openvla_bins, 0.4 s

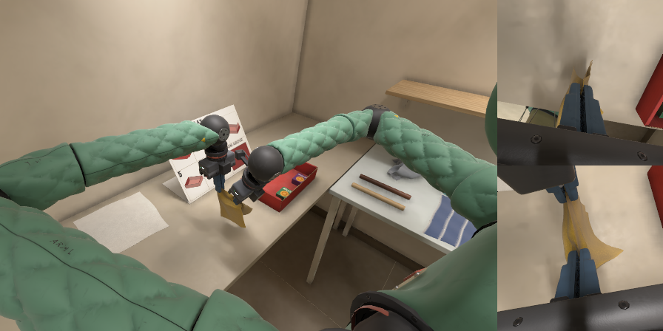R -32 107 754, -36 54 76, 68 -41 61, 2. L -95 73 802, 1 84 55, 68 -41 61, 3. Base. Camera 701, 3 -82 -58

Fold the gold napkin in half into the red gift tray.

145 101 147 129 124 125 4 145 101 147 128 124 125 4 128 128 128
